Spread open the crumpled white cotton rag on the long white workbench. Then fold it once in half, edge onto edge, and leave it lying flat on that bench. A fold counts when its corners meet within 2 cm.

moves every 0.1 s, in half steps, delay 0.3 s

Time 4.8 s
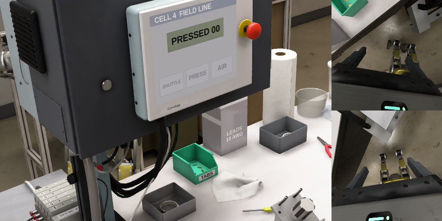C526 R397703692500600500401500517110e329664711 L470707696500600500401500517110e526664740

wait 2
L498502498500496502500
L495504497499492504500
L491506495499488508500
L489508491498482512500e505506505
L485508490498476514500e505506507
L482510486498470518500e505508507
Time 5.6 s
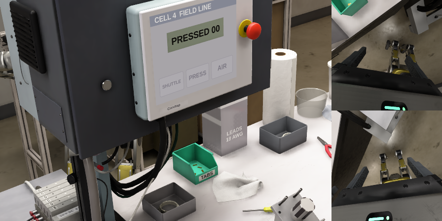C526 R397703692500600500401500517110e329664711 L469708695498600500401498513110e526664740

L477510483499464522500e507512507
L475510481501460524500e509516507
L473510479504456528500e509518507
L470510476504452532500e511520509
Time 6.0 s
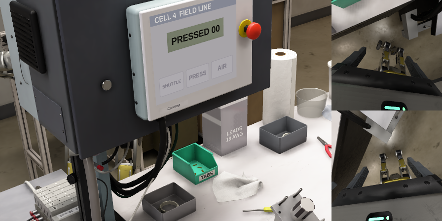C526 R397703692500600500401500517110e329664711 L465710693486599497401485493110e527666741

L468508472507448535500e511520509
L466506470509444539500e511524507
L465502466514440543500e511526507
L465498462518438546500e511526507
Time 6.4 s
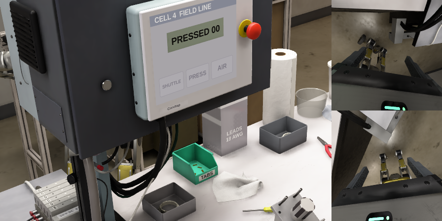C526 R397703692500600500401500517110e329664711 L459712688466594491415466460110e529669742

L466494460521438550500e511530505
L468492458525436553500e511532505
L470490456530436558500e508532503
L471486453535438562500e508532501
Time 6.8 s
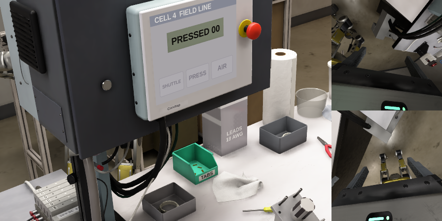C526 R397703692500600500401500517110e329664711 L451712680443580481457451424110e531674744

L477482453539440563500e508532499
L483482452543440567500e506532497
L487482451546444570500e505532495
L491484451549448574500e505532493
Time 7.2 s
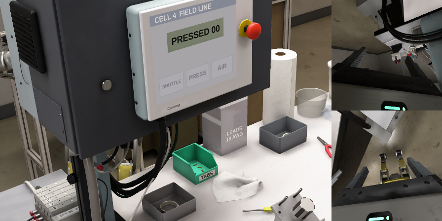C526 R397703692500600500401500517110e329664711 L445709670425557466518468407110e533681744

L497484450551450578500e503528492
L502486453551454578500e500528488
L508490455551458580500e502530488
L512492458550462582500
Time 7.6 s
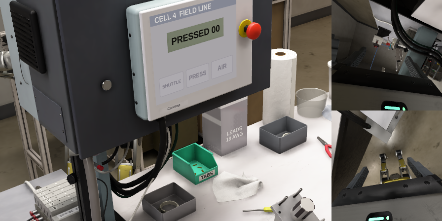C526 R397703692500600500401500517110e329664711 L442706660419529449558523422110e534688743

L515498460548466582500
L517504463545470581500
L522506467543472581500
L524512470541474581500
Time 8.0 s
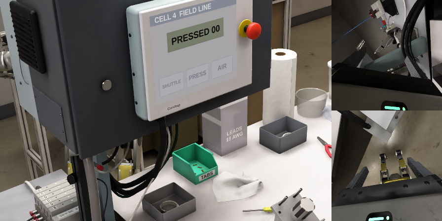C526 R397703692500600500401500517110e329664711 L444704650428505431544580460110e534694740

L525516474537478580500e495522478
L525518478535480576500e495516478
L526520482530480573500e495512476
L525522489526482571500e493512477
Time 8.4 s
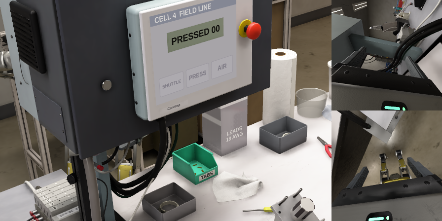C526 R397703692500600500401500517110e329664711 L449706643445490417491599494110e533700736

L525522491523484567500e493508479
L524526495521484562500e493510481
L524524497516484558500e493510481
L522524499513486553500e493504481
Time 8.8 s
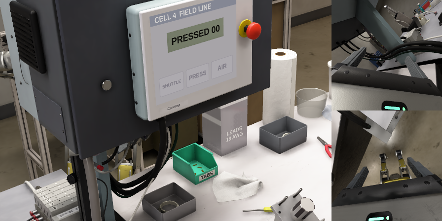C526 R397703692500600500401500517110e329664711 L454710640464484408440579510110e532703731

L522522501509488549500e494502483
L521520503506488546500e494506485
L519518504505488540500e496504486
L517516506505490534500e494500487
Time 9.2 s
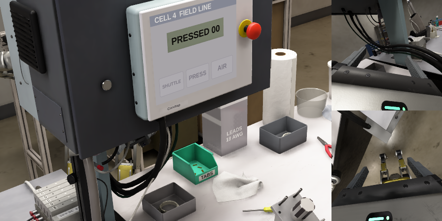C526 R397703692500600500401500517110e329664711 L459715639482484403411546509110e530705727

L515512506502492530500e494500489
L513510504502492526500e497502490
L511510505501494520500e499500494
L509508505500496514500e497498494
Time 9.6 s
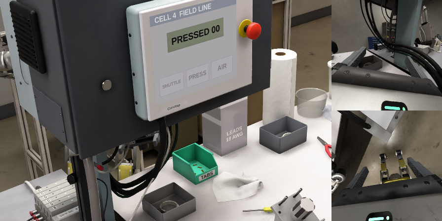C526 R397703692500600500401500517110e329664711 L463719640494484401402518503110e529705724

L506504503499496510500
L502502500501498506500
L500502500
hold
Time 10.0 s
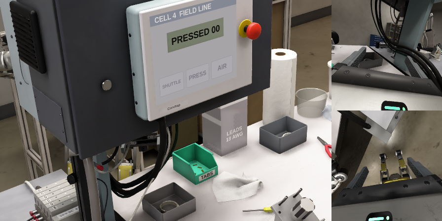C526 R397703692500600500401500517110e329664711 L466721641500484401400503499110e528705722

L500500500500500500500
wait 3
Le503512508
Le504524514
Le504526516
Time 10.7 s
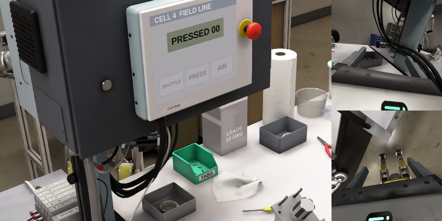C526 R397703692500600500401500517110e329664711 L466721641501484401400501498110e528706722

hold
Le501518510
Le500528514
Le500526514
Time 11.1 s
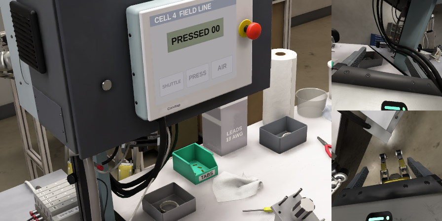C526 R397703692500600500401500517110e329664711 L466721641501485401400501499110e528710724

Le500522512
Le500526514
Le498528514
Le496532517
